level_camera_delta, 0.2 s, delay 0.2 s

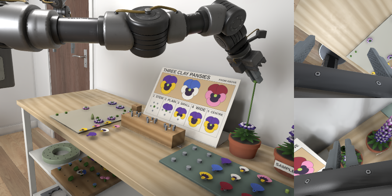R 395 107 739, 68 68 28, 38 0 -92, 11. L -481 83 1257, 0 100 0, 97 0 -26, 110. Base. Camera 399, 2 26 97, 100 -6 0

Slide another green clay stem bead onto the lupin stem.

R500546501500500500497 L500500500 B500500500
